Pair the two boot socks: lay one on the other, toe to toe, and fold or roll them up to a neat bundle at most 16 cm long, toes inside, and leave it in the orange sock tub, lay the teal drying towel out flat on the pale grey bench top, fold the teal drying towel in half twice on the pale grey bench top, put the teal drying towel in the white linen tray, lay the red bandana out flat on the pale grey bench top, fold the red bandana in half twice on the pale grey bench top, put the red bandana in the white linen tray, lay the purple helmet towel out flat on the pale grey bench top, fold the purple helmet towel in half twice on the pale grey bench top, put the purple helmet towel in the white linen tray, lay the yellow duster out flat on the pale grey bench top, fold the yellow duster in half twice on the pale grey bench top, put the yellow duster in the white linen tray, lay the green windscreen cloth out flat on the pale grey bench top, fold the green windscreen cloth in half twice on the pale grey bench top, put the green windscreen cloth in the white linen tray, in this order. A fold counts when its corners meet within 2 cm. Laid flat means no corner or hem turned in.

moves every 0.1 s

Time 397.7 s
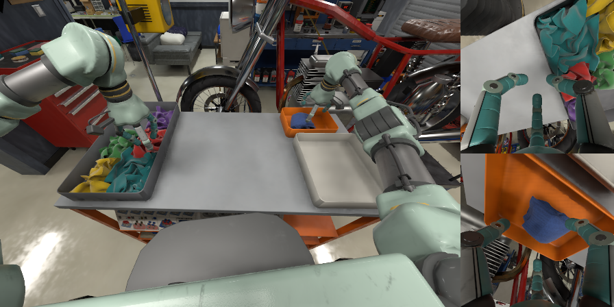C550 R597608407507596528400507502100t500443647i551529647m450529646e593563320 L433586335500600500401500489036t500526647i523487647m477487647e379545293 E493550

R482469463490497502500e513490494
R480473460490497502500e514491494
R478478458490497502500e515492492
R477482458491497502500
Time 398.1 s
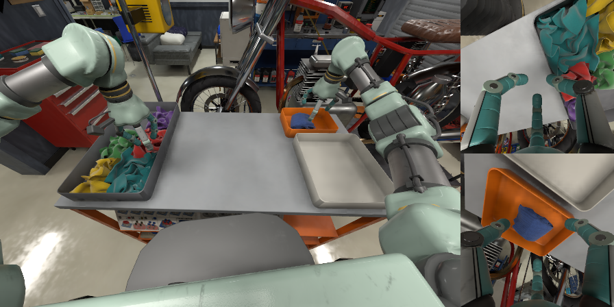C550 R591599395505598518400505499099t500443647i550529647m450529646e599561317 L433586335500600500401500489036t500526647i523487647m477487647e379546293 E493550

R474484458492497502500
R473485458493497502500
R471486458493497502500
R470488457493497502500
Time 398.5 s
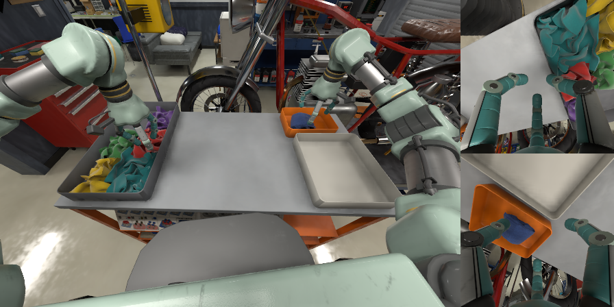C550 R583594382503599511400503495099t500443647i550529647m450529646e605558313 L433586335500600500401500489036t500526647i523487647m477487647e379545293 E493550

R469490457493497502500
R469491457494497502500
R468494458494497502500
R469495459494498502500
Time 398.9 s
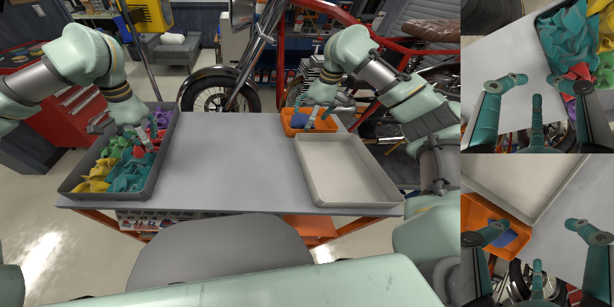C550 R574592370501600506400502492099t500443647i550529647m450529646e610554310 L433586335500600500401500489036t500526647i523487647m477487647e379545293 E493550

R472497465494498501500
R478498473
R486498484497499501500
hold
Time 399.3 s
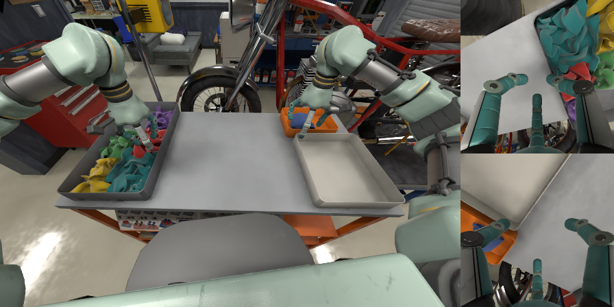C550 R565591359500600500401500490099t500443647i550529647m450529646e610552309 L433586335500600500401500489036t500526647i523487647m477487647e379545293 E493550

hold
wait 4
R500499499
hold
hold
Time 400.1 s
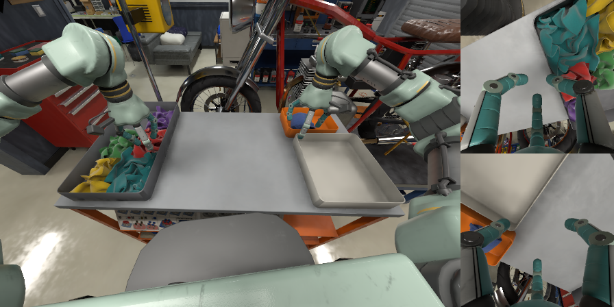C550 R564591359499600500401499489099t500443647i550529647m450529646e610552309 L433586335500600500401500489036t500526647i523487647m477487647e379545293 E493550

R500497499 L500497499
R500492499e497495503 L500492499e502496502
R500483499e497488503 L500483499e501488501
R499473499e497479503 L500474499e501479501
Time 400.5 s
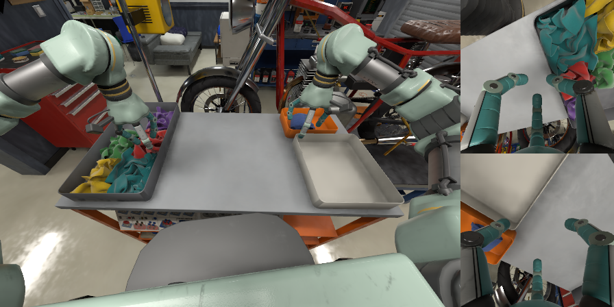C550 R565590359499600499401499489099t500443647i550529647m450529646e610552309 L433585335500600500401500489036t500526647i523487647m477487647e379546293 E493550

R499468498e497473503 L500469498e501473501
R499468498e497471503 L500468498e501472501
R500472498e497474502 L499471498e500474501
R500472499e497474502 L499472499e500475501
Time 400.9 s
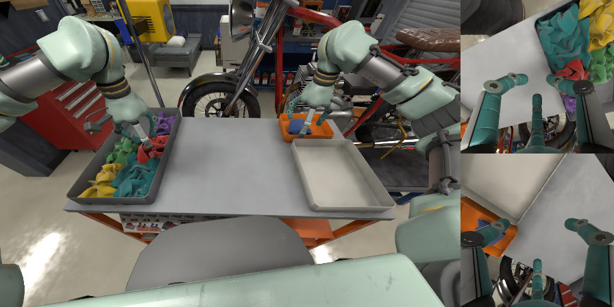C550 R564589359499600500401499489099t500443647i550529647m450529646e610551309 L433584335500600500401500489036t500526647i523487647m477487647e379545293 E493550

R500471499e497473502 L499471499e500475501
R500470499e497472502 L500470499e501473502
R500470499e497472502 L500470499e501472502
R500469498e497472502 L500470499e501472502
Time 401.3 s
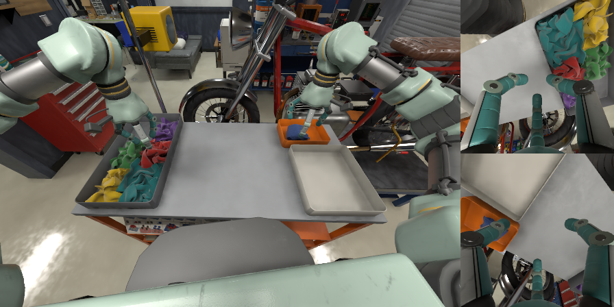C550 R564590359499600499401499489099t500443647i550529647m450529646e610552309 L433585335500600500401500489036t500526647i523487647m477487647e379546293 E493550

R500471499e498473502 L500472499e500474501
R500477498e498478502 L500478498e500480501
L500486498
R499494498
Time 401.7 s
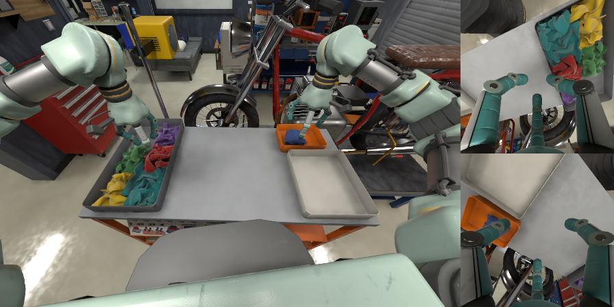C550 R565591359499600500401499489099t500443647i550529647m450529646e610552309 L433586335500600500401500489036t500526647i523487647m477487647e379546293 E493550

hold
R499498499
hold
hold
hold
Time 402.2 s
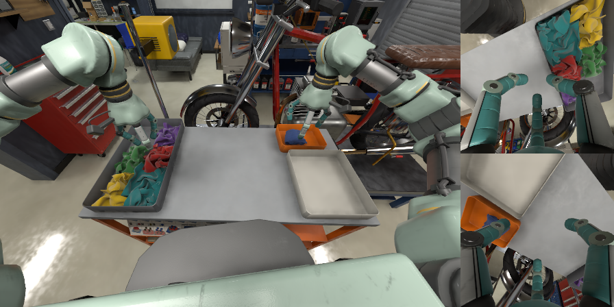C550 R564591359499600500401499489099t500443647i550529647m450529646e610552309 L433586335500600500401500489036t500526647i523487647m477487647e379546293 E493550

L494503497500504499500t500506500i505497500m495497500
L488508496500509499500
L479516494500515499500m496498500
L474520493501519500500
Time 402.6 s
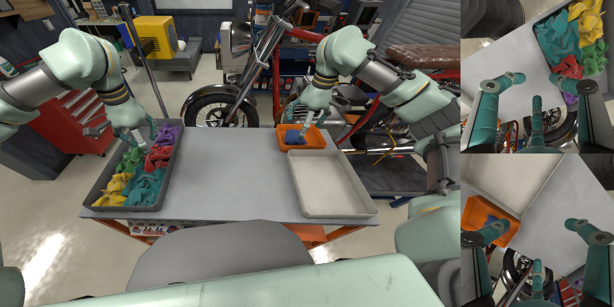C550 R564591359499600500401499489099t500443647i550529647m450529646e610552309 L430588334501600500400501497047t500531647i527484647m473484647e376549291 E493550

L471523492501521500500
L472524492500523500500
L473524492500523500500e487524482
L473524491500523500500
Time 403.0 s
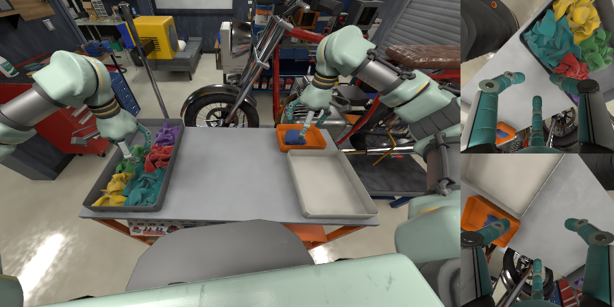C550 R564591359499600500401499489099t500443647i550529647m450529646e611552309 L421597332501600500402501521048t500532647i528484647m473484647e372558285 E493550

L474524491500523500500
L475525492500523500500
L477525493500523500500
L480525494501523500500
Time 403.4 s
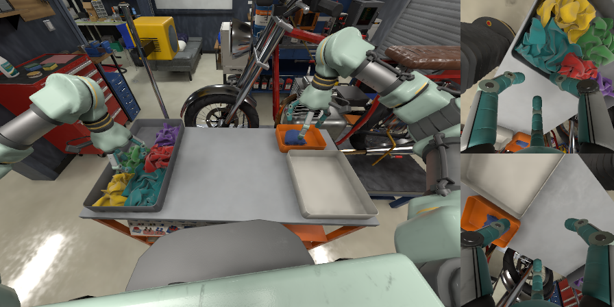C550 R564592359499600499401499489099t500443647i550529647m450529646e610552309 L413606330501600500411501546048t500532647i528484647m473484647e368566278 E493550

L482524494501523500500
L484525494500523500500
L486525493500523500500
L486526494500523501500
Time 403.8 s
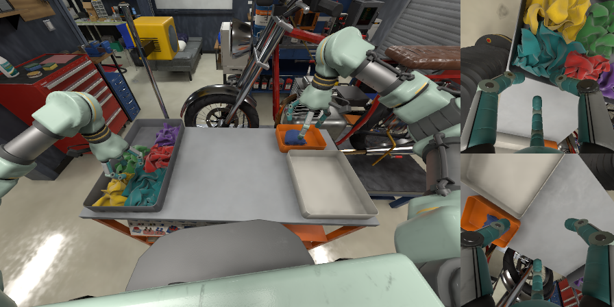C550 R564592359499600500401499489099t500443647i550529647m450529646e611552309 L408613328501600500424501565048t500532647i528484647m473484647e366574273 E493550

L488526493501523500500
L488526494500523500500e504530489
L489527494500523500500
L489527495500523500500
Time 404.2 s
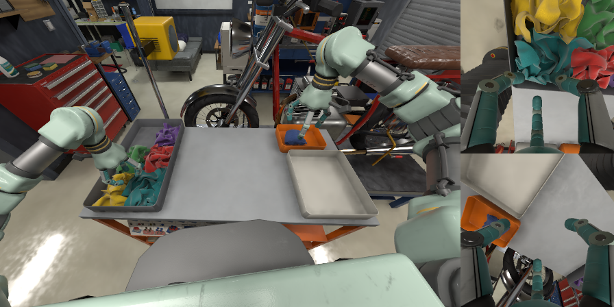C550 R564592359499600500401499489099t500443647i550529647m450529646e610552309 L404622327501600499443501582048t500532647i528484647m473484647e367583269 E493550

L490527495501524501500
L491527496501523500500
L492527496500523500500
L493525497500522500500
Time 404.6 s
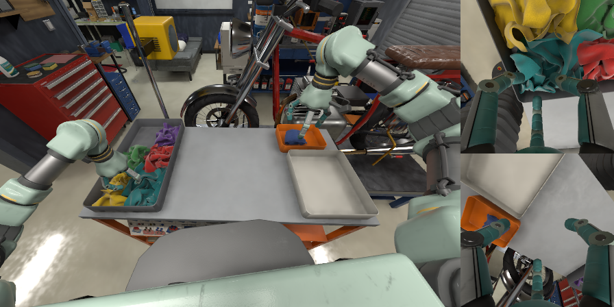C550 R564591359499600500401499489099t500443647i550529647m450529646e610552309 L400632325501600499470501595048t500532647i528484647m473484647e369592265 E493550

L495521497500519501500
L497516498500515501500
L498509498500509500500
hold
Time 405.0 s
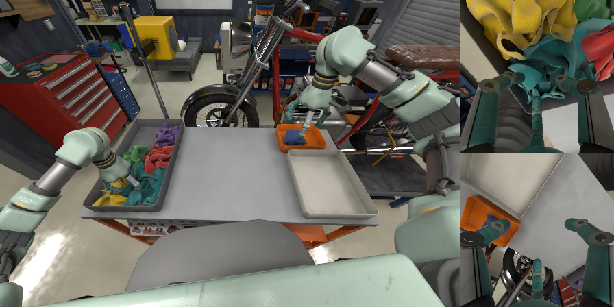C550 R564591359499600500401499489099t500443647i550529647m450529646e610552309 L399639325501600499488501599048t500532647i528484647m473484647e371597263 E493550

hold
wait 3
L501498499
L502498500
hold
